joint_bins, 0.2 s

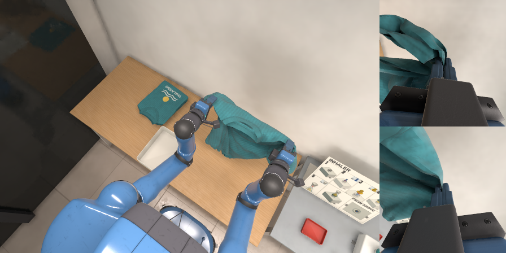R joints -7 53 130 -8 -113 -91, 618 -175 1563, 94 0 -34, 34 0 94, 3. L joints -6 53 130 -6 -113 90, 618 181 1563, 94 0 -34, 34 0 94, 7. Torso joints 845. Base. Camera 149 -31 2388, 34 24 -91, 57 -82 0

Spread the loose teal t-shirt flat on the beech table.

128 128 128 128 128 128 0 128 128 128 128 128 128 15 128 128 128 128
